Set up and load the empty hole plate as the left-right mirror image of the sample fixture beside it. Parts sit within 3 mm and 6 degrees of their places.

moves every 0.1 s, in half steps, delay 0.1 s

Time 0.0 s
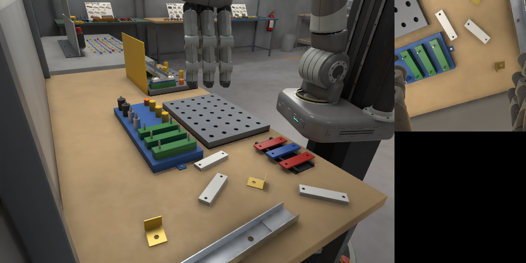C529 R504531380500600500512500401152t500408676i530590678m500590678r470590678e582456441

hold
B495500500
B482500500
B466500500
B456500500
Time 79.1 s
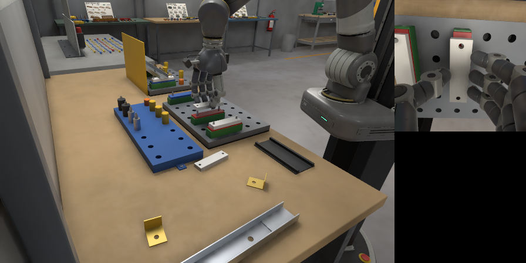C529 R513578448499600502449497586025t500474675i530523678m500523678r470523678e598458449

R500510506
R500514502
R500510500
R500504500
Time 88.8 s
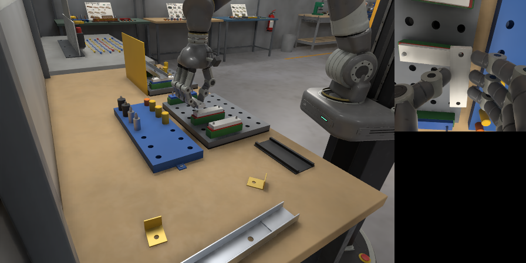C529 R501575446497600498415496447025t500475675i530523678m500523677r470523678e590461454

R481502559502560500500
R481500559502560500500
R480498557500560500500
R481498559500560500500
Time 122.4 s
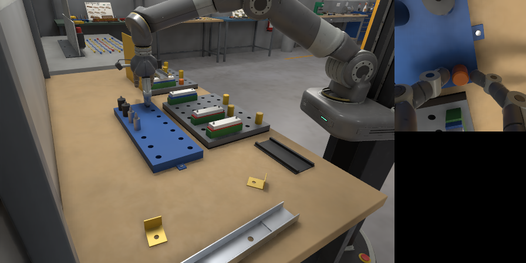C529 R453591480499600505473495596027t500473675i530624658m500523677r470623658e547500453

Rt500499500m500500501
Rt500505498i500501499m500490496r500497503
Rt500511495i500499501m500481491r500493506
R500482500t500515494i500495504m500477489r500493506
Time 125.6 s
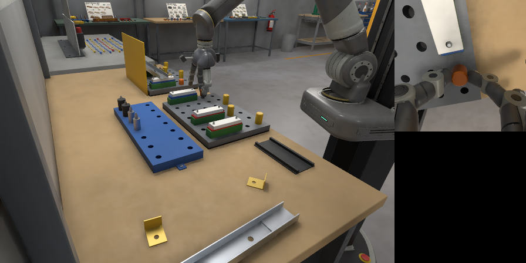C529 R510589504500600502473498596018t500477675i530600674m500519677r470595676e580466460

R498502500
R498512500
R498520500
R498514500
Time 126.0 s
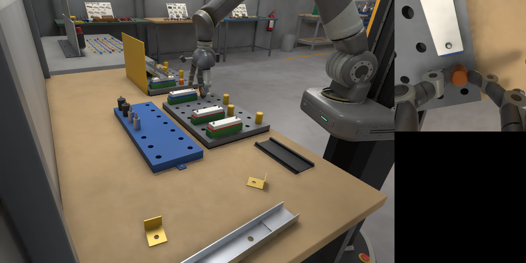C529 R509590504500600502473498596018t500477675i530600674m500519677r470595676e580467460

R498504500500500500500
hold
hold
Rt500511496i500499500m500483493
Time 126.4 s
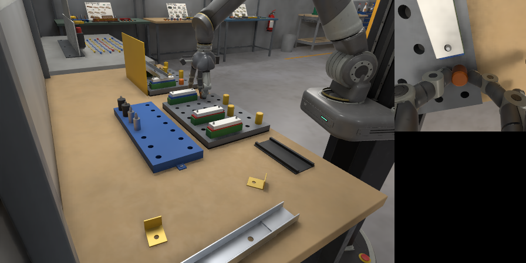C529 R510592504500600502474498596018t500477675i530600674m500519677r470595676e578467460

Rt500504499m500494498
Rt500499500i500501500m500501500
Rt500498500m500502500
Rt500497500m500503500
Rt500496500i500499500m500503500
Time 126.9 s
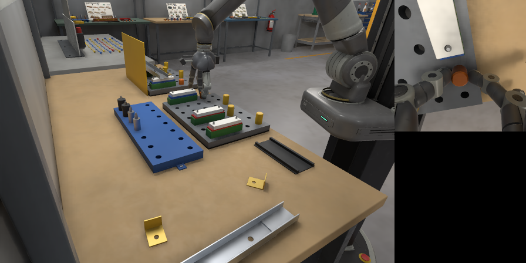C529 R509592504500600502473498596022t500475675i530601674m500521677r470595676e578467460

Rt500493500i500510494m500507500r500514493
Ri500517489m500507501r500520489
Ri500517488r500522486
Ri500511491r500515489
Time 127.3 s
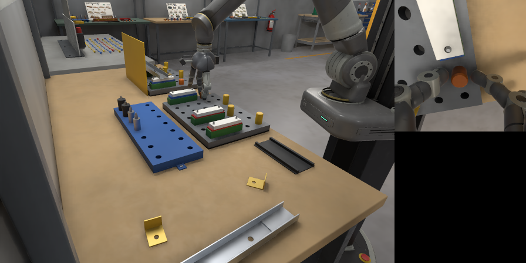C529 R509592504500600502473498596034t500469675i530610669m500527677r470606671e578467460

R500496500i500509492r500511492
R496474493t500500501i500508493m500501500
R490450483r500504497
R479434470i500506494
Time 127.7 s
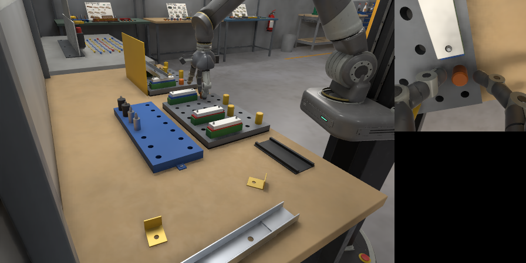C529 R509590504500600502473498596038t500468675i530618663m500529678r470623659e580467459

R469428459i500503497
R467428452i500503497
R470432453i500503497
R482458473i500507494
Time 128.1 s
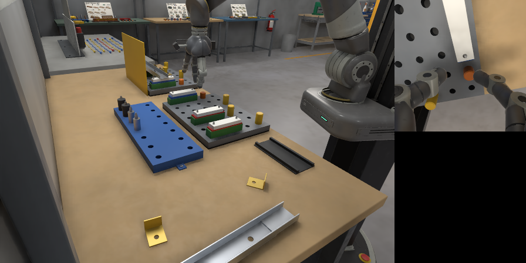C529 R503574495499600502474498596039t500468676i530618663m500530678r470625657e584464456

R494488492
Ri500508493
Ri500503497
B501500500
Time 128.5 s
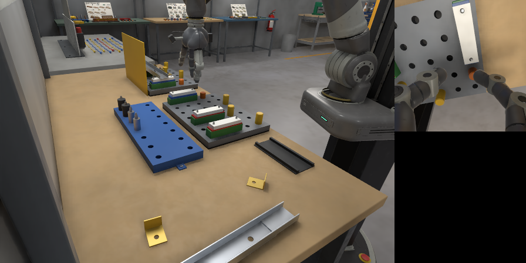C529 R500569492500600502474498596039t500468676i530624658m500530678r470625657e585463455

B510500500
B524500500
B535500500
B536500500
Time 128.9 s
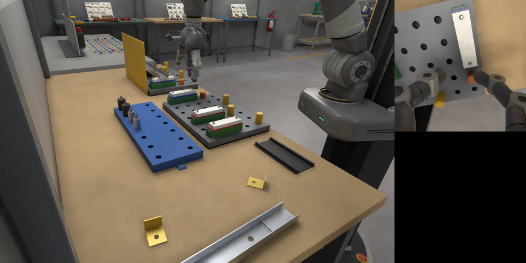C529 R496568491499600502473498596039t500468676i530625657m500530678r470625657e580463454

B527500500
R504498501
hold
hold
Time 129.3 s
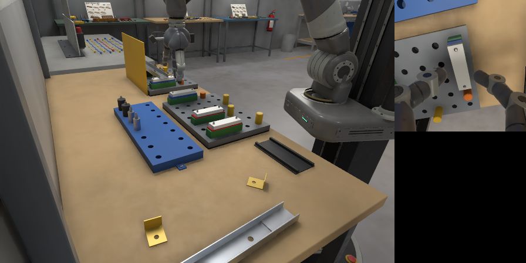C529 R484569489500600502473498596039t500468676i530625657m500530678r470625657e569463453

hold
R495502497t500501500m500499500
R483498477500508500500
R466498454500514500500
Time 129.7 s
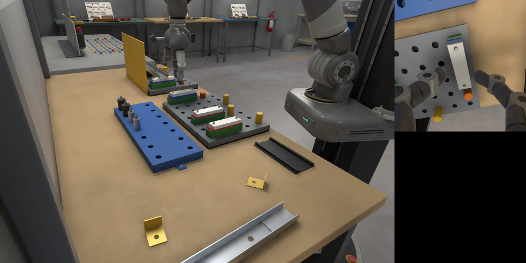C529 R484569489500600502473498596038t500468676i530625657m500530678r470625657e569464453

R450500436502518500500
R442502428502522500500
R440502425500522500500
R438502425500522500500
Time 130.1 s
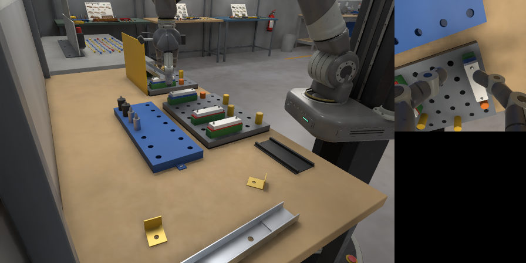C529 R476569479500600503485497599037t500469676i530625657m500529678r470625657e563467447

R439500423501522502500
R441500421501522502500
R441500421500524500500
R441502423500524500500
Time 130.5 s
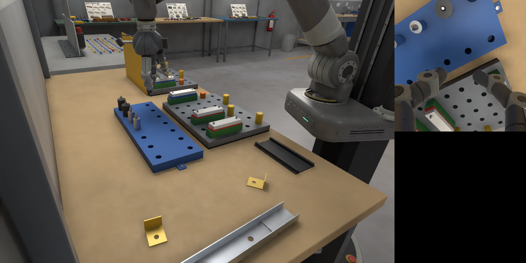C529 R461569459501600504505496600037t500469676i530625657m500529678r470625657e554475439

R444518428500522502500
R450538436500520502500
R468562463500512502500
R487576486500506502500
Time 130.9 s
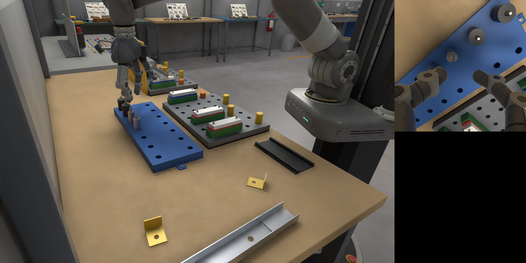C529 R448573443502600504523495597037t500469676i530625657m500529678r470625657e544487432

R499566498
R500548500
R500524500
R501506502
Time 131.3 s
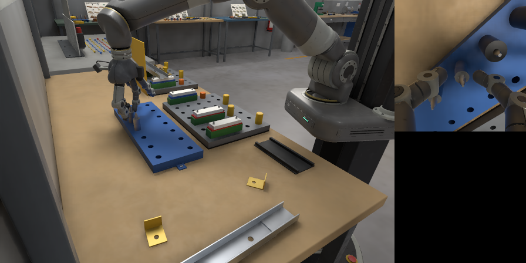C529 R446587441502600504526496597037t500469676i530625657m500529678r470625657e540492430

hold
hold
R500500500
hold
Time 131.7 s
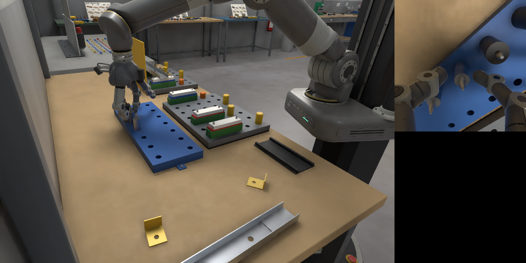C529 R446588441501600504526496597037t500469676i530625657m500529678r470625657e540492430

Rt500509500m500492500
R501500502t500513500m500488500
R503502503t500502500m500499500
Rt500506498i500498502m500492497r500499501
Rt500511496i500493506m500483494r500495504
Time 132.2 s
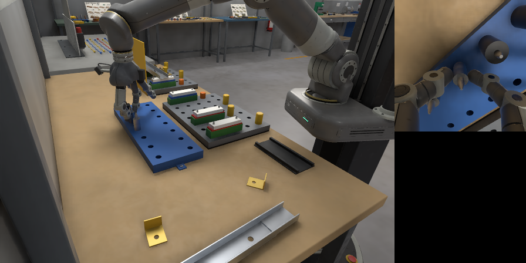C529 R447588441501600504526496597021t500477676i530625657m500522678r470625657e540492430

Rt500518493i500493506m500474490r500492507
Ri500492506r500492506
Ri500492506r500492506
R502482500i500492506r500492506
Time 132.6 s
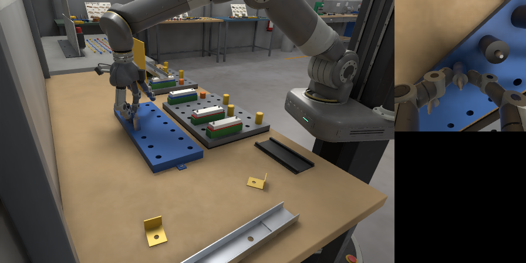C529 R447589441501600504525496597016t500479675i530616664m500518677r470616664e540492430

R502452500i500492505r500492505
R522442512500506500500i500492505r500492505
R557458529500516500500i500492505r500493504
R580480543500524500500i500492505r500493504
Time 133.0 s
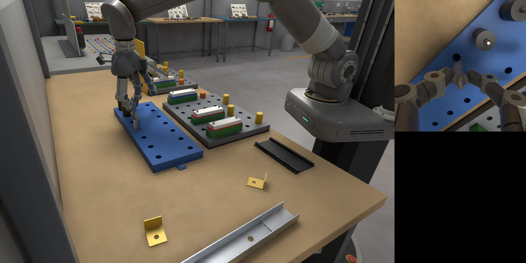C529 R450580443501600504529496596016t500479675i530606670m500518677r470606671e544487431

R589494547500526498500i500492504r500493503
R591502548500524498500
R589504547500524498500r500495502
R591502548500524498500i500497501r500496502
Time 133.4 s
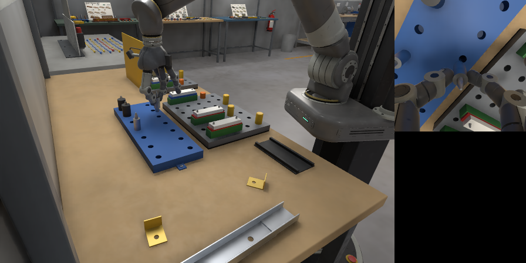C529 R470579454501600504547496588016t500479675i530597675m500518677r470598674e557474432

R589502547500524498500
R587500549500524498500
R588500551500524498500
R576508544500522498500
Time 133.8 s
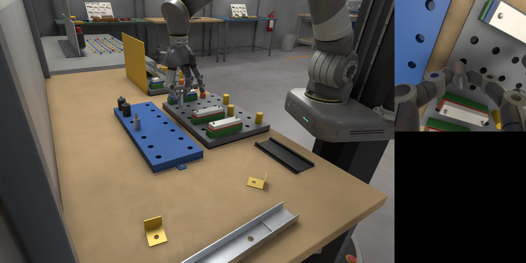C529 R490579464502600503563497578016t500479675i530595676m500518677r470595676e571465436

R554522530500516498500
R531524518500508498500
R511512507
R501502502
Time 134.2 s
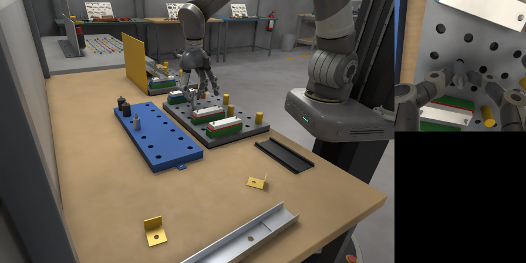C529 R501583470503600502570497571016t500479675i530595676m500518677r470595676e577461440

R500498500502500499500
hold
hold
R498500500
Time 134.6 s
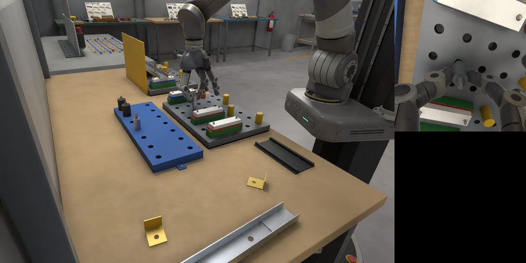C529 R501583470503600503570495571016t500479675i530595676m500518677r470595676e577461439

R499504498500500498500
R500510498
R500514500
R500508500
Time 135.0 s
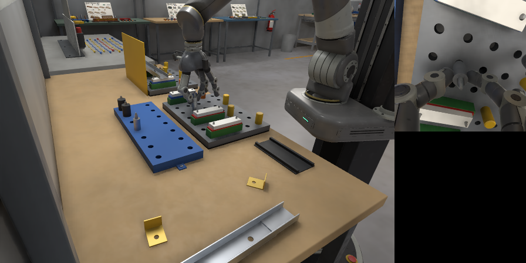C529 R501585470504600503570495571016t500479675i530595676m500518677r470595676e575462439

hold
hold
hold
R500510500
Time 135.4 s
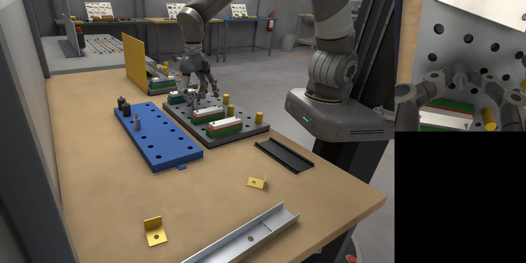C529 R501586470504600503570495571016t500479675i530595676m500518677r470595676e575462438

R500520500
R500516500
hold
hold
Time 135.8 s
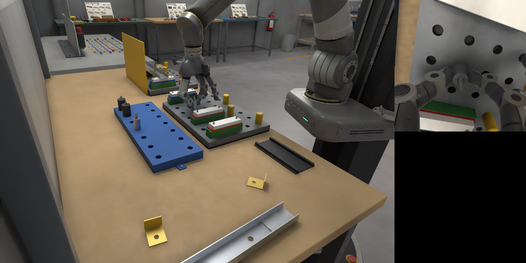C529 R500589470504600503570495571016t500479675i530595676m500518677r470595676e573463438

hold
Rt500511496m500482493
Rt500504499m500494498
Rt500499500m500501500
Rt500498500m500502500
Rt500497500m500503500
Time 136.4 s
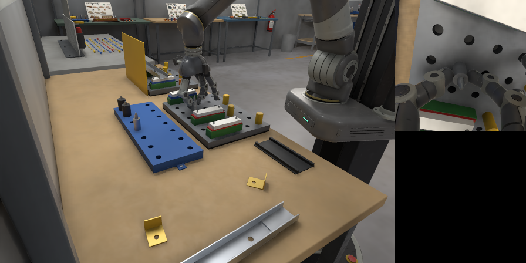C529 R501589470504600503570495571019t500478675i530595676m500520677r470595676e573463438

Rt500496500m500503500
Rt500493500i500514493m500507500r500515492
Ri500520489r500520489
Rt500495500i500522486r500522486
Ri500515489r500515489
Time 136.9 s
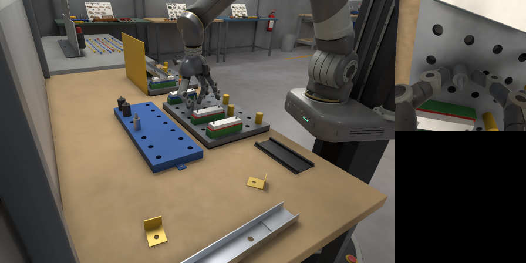C529 R501589470504600503570495571031t500472676i530607670m500526677r470607670e573463438

R500494500i500510492r500510492
R500468500i500506495r500506495
R497438497
R487420486i500502498r500502498
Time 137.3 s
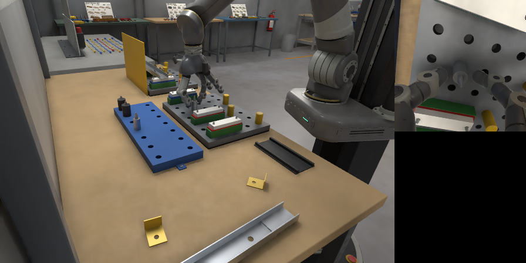C529 R500586470504600504570495571036t500469676i530622659m500528677r470623659e575462439

R471422474
R451446457
R434472444m500501500
R424488433
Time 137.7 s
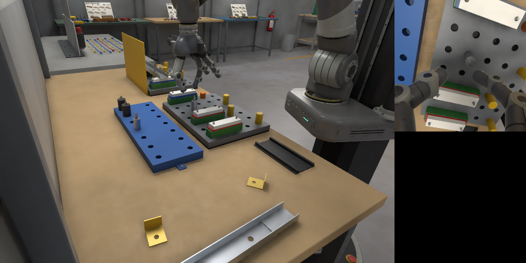C529 R494570465503600504570495571036t500469676i530624657m500528677r470624657e579460439

R423496429
R425500430500500502500
R425500430
R423502429
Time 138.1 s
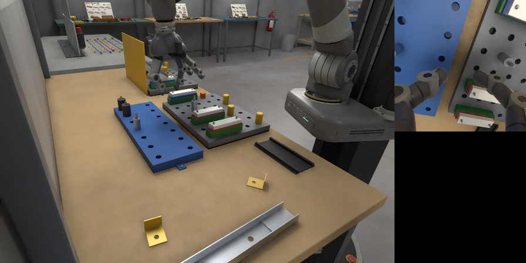C529 R477568449504600504570494571037t500469676i530624657m500529677r470624657e567468430

R424506432498500501500
R427520436
R434536442
R454560460
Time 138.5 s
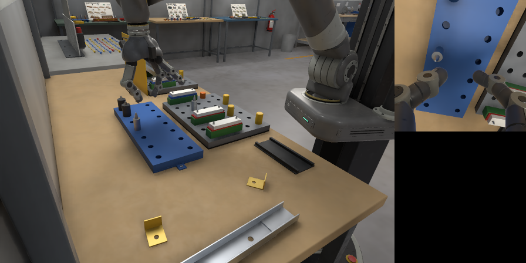C529 R461570434504600504570494571037t500469676i530624657m500529677r470624657e554480424

R478576482
R492570498
R497552503
R500526502
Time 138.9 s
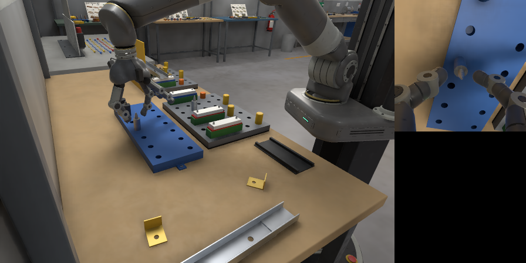C529 R454585428505600503570494571037t500469676i530624657m500529677r470624657e546489421

R502508500
R502500500500500502500
hold
hold
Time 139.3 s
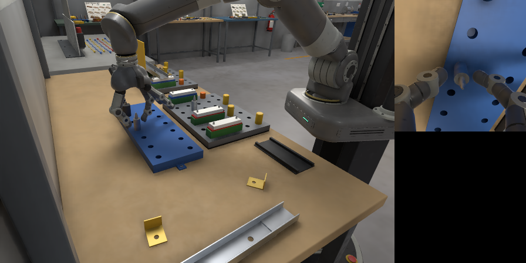C529 R454588428503600503570496571037t500469676i530624657m500529677r470624657e546490420

hold
R500500500
Rt500508500m500493500
Rt500511500m500489500
Rt500511500m500489500
Rt500502500m500498500
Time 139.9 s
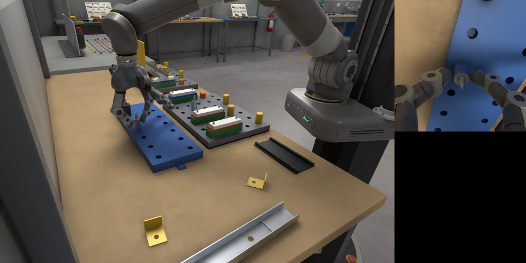C529 R454588428503600503570496571023t500476676i530624657m500522678r470624657e546490420

Rt500504498i500495504m500492497r500495504
Rt500510496i500493506m500483493r500493506
Rt500513494i500492506m500478490r500492506
Rt500513495i500492506m500480492r500492506
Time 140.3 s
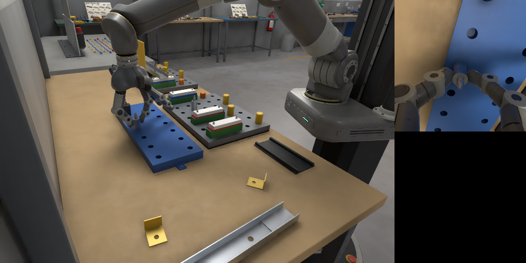C529 R454588428503600503570496571017t500478675i530621660m500519677r470621660e546490420

Rt500515494i500492506m500479491r500492506
Ri500492505r500492505
R500482500i500492505r500492505
R502450499t500514495i500492505r500492505
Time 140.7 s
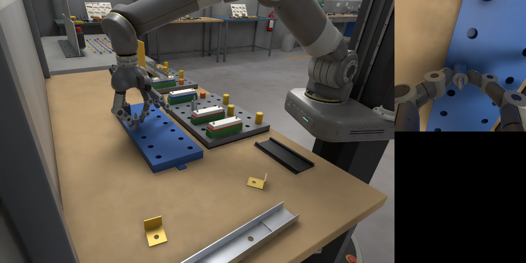C529 R454588428503600503570496571016t500479675i530611667m500518677r470611667e546490420

R520430501500504500500i500492505r500492505
R547426510500510500500i500492504r500492505
R573440514500516500500i500491504r500491504
R591462515500520500500
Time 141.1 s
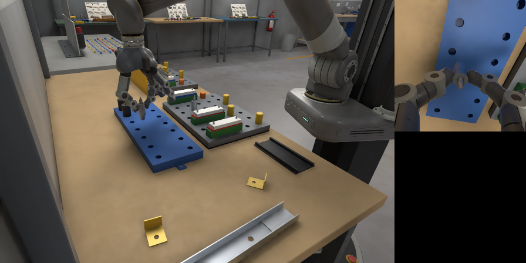C529 R461574429503600503574496567016t500479675i530600674m500518677r470600674e553482421

R601480515500522498500
R603492518500524498500
R603500518500524498500
R603506516501524496500
